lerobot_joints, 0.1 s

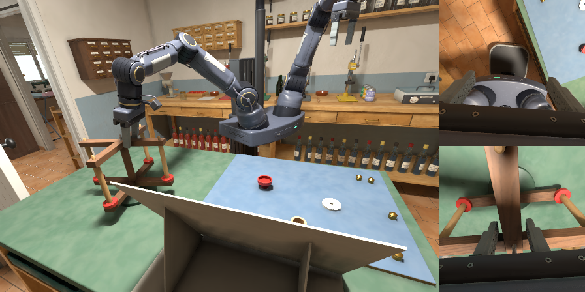R joints -60 -32 -113 68 -53 76 77, 84 -752 216, -17 -17 -97, 71 -70 0, 41. L joints -46 27 2 60 -15 108 45, 377 -8 469, 0 0 -100, 0 -100 0, 110. Torso joints 593. Base. Camera 766 -880 459, -74 53 -42, 61 79 -7
{"right_j1.pos": -59.8, "right_j2.pos": -32.0, "right_j3.pos": -113.0, "right_j4.pos": 68.0, "right_j5.pos": -53.0, "right_j6.pos": 76.2, "right_j7.pos": 77.0, "right_grip.pos": 38, "left_j1.pos": -45.7, "left_j2.pos": 26.7, "left_j3.pos": 2.1, "left_j4.pos": 59.6, "left_j5.pos": -15.0, "left_j6.pos": 108.2, "left_j7.pos": 44.8, "left_grip.pos": 100, "t1.pos": 593.4, "forward.pos": 0.0, "left.pos": 0.0, "turn_left.pos": 0.0}

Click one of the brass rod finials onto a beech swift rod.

{"right_j1.pos": -59.6, "right_j2.pos": -31.1, "right_j3.pos": -112.5, "right_j4.pos": 67.6, "right_j5.pos": -52.4, "right_j6.pos": 77.3, "right_j7.pos": 76.7, "right_grip.pos": 38, "left_j1.pos": -45.6, "left_j2.pos": 26.7, "left_j3.pos": 2.1, "left_j4.pos": 59.7, "left_j5.pos": -15.0, "left_j6.pos": 108.2, "left_j7.pos": 44.8, "left_grip.pos": 100, "t1.pos": 593.4, "forward.pos": 0.0, "left.pos": 0.0, "turn_left.pos": 0.0}
